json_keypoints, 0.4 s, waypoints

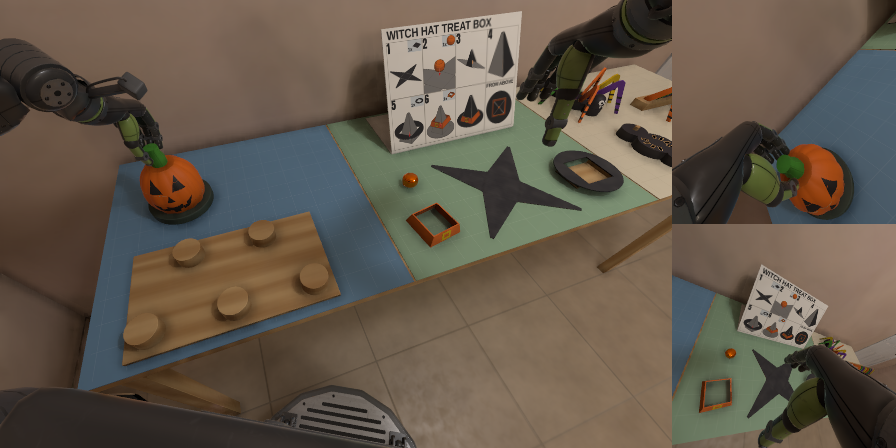R 511 -217 296, 0 0 -100, 100 0 0, 96, tips 15 -12 123, 21 106 124, 4 106 125, -13 107 122, -28 104 102. L 508 453 154, 0 -1 -100, -97 -24 0, 36, tips 15 -21 124, 21 -72 125, 4 -72 125, -13 -72 122, -28 -74 109. Base. Camera 96 13 517, 61 9 -79, 15 -99 0
{"right": {"points": [511.0, -216.4, 415.8, 452.7, -216.6, 295.9, 568.7, -216.5, 295.6], "thumb": [15.0, -12.0, 123.1], "index": [21.1, 105.6, 124.2], "middle": [4.0, 106.2, 125.3], "ring": [-12.5, 106.7, 121.6], "little": [-28.1, 104.4, 102.2]}, "left": {"points": [508.0, 453.4, 274.0, 481.2, 445.7, 154.0, 535.2, 459.3, 154.0], "thumb": [15.4, -21.3, 124.3], "index": [20.8, -72.2, 125.5], "middle": [4.1, -71.6, 124.7], "ring": [-12.6, -72.3, 121.9], "little": [-28.0, -74.3, 109.1]}, "base": [0.0, 0.0, 0.000]}

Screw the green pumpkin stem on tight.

{"right": {"points": [511.2, -216.9, 415.9, 453.1, -217.0, 296.0, 569.1, -217.0, 295.8]}, "left": {"points": [508.1, 453.0, 274.0, 495.0, 427.7, 154.1, 521.4, 477.3, 153.9], "thumb": [15.4, -21.0, 124.2], "index": [20.8, -72.1, 125.5], "middle": [4.1, -71.3, 124.5], "ring": [-12.6, -72.4, 121.9], "little": [-27.9, -74.5, 109.1]}, "base": [0.0, 0.2, 0.000]}
